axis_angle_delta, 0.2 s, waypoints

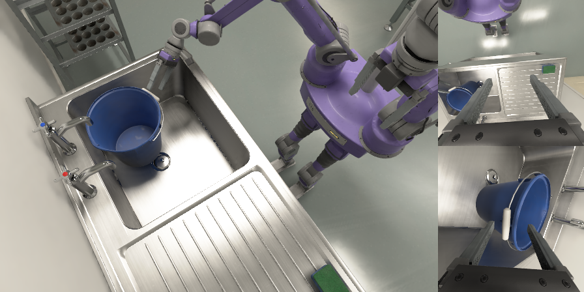R 569 -447 893, 72 28 -64, 60 23 77, 70. L 313 156 1379, 0 0 -100, 0 100 0, 80. Camera 743 260 1901, -23 -33 -92, -85 53 2

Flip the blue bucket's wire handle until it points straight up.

right position: 0.4 0.3 -0.4; rotation: -0.93 0.27 0.24 0.2
left position: 0.0 0.0 0.0
